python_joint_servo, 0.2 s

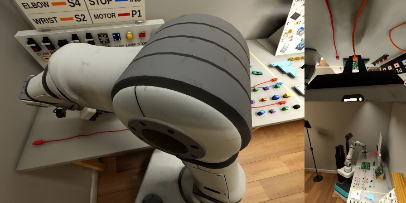R joints -88 21 101 -27 86 142, 172 416 71, 44 -43 -79, 71 71 1, 15. Torso joints 278. Base. Head 21 56. Camera -10 176 498, 52 20 -83, 36 -93 0
arm.servo_j([-1.541, 0.360, 1.762, -0.466, 1.507, 2.476])
arm.gripper.move(0.015)
torso.move(0.278)
base.move(0.000, 0.000, 0.000)
head.move(0.365, 0.976)

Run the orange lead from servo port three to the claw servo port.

arm.servo_j([-1.577, 0.361, 1.648, -0.517, 1.557, 2.329])
arm.gripper.move(0.000)
head.move(0.364, 0.976)
